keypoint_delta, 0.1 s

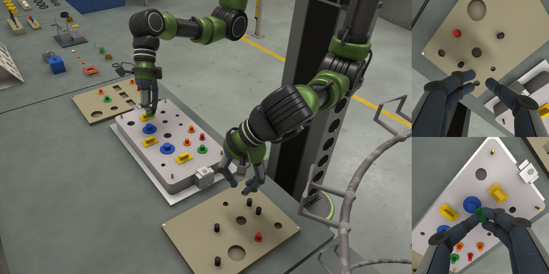R -165 559 819, 0 100 1, 9 -1 100, 2, tips 0 -10 146, 12 11 147, -12 9 147. L 85 575 529, 1 100 0, -96 1 27, 16, tips 0 17 146, 12 -16 147, -12 -16 147. Base. Camera 668, 0 64 77, 100 0 0

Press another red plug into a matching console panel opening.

R533500469501499502501499494t500503498i500496498m500497499 L525503443497500499505499497t500499500i500500500m500500500 B500500500
